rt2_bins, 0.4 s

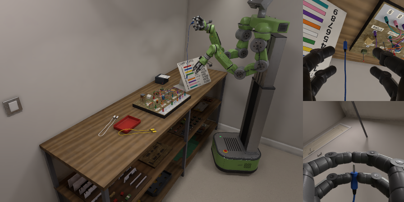R 579 52 688, 67 66 34, 14 -56 82, 0, tips 18 -7 129, 18 4 129, -18 12 130, -18 -11 130. L 529 14 253, 56 -12 -82, 20 98 0, 59, tips 18 38 146, 18 -38 147, -18 -37 147, -18 38 147. Base. Camera 785 1934 921, 7 -88 -47, -100 -8 0

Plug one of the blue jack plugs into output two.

0 128 129 128 128 128 128 255 128 128 128 128 128 128 128 128 128 128 128 128 128 128 128 128 128 128 134 128 128 128 128 128 128 128 128 128 128 128 128 130 133 127
